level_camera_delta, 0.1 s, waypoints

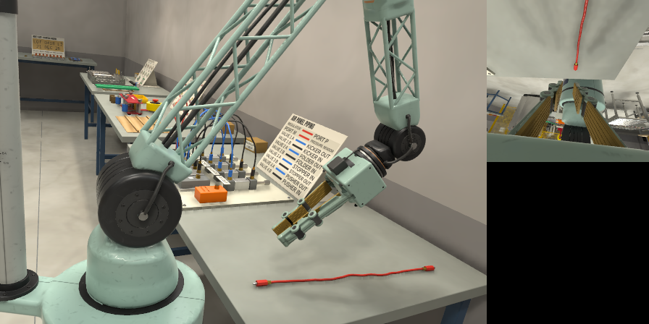R 152 400 815, -68 72 -15, 23 2 -97, 30. Base. Camera 534, 4 29 96, 99 -13 0

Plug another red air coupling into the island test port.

R481551481498499499500 B500500500
